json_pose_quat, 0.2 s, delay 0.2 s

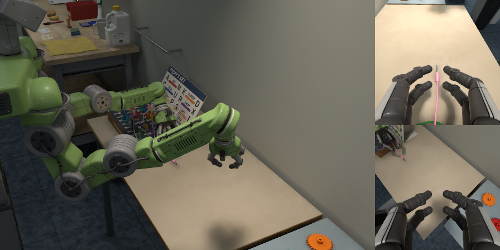R 585 -337 303, 34 40 -85, 76 -65 0, 21, tips 19 -18 147, 18 19 147, -18 18 147, -18 -19 147. L 614 149 81, -5 -72 -69, -100 6 1, 21, tips 18 19 147, 18 -18 147, -18 -18 147, -18 19 146. Base. Camera -28 -1268 1051, 39 78 -49, 89 -45 1
{"right": {"position": [0.585, -0.337, 0.303], "rotation": [0.115, -0.874, -0.402, -0.248], "gripper": 0.021, "thumb": [0.019, -0.018, 0.147], "index": [0.018, 0.019, 0.147], "middle": [-0.018, 0.018, 0.147], "ring": [-0.018, -0.019, 0.147]}, "left": {"position": [0.614, 0.149, 0.081], "rotation": [0.288, 0.632, -0.668, 0.267], "gripper": 0.021, "thumb": [0.018, 0.019, 0.147], "index": [0.018, -0.018, 0.147], "middle": [-0.018, -0.018, 0.147], "ring": [-0.018, 0.019, 0.146]}, "base": [0.000, 0.000, 0.000]}

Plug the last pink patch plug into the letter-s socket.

{"right": {"rotation": [0.116, -0.874, -0.402, -0.248]}, "left": {"position": [0.614, 0.151, 0.076], "rotation": [0.301, 0.625, -0.661, 0.286], "ring": [-0.018, 0.019, 0.147]}}
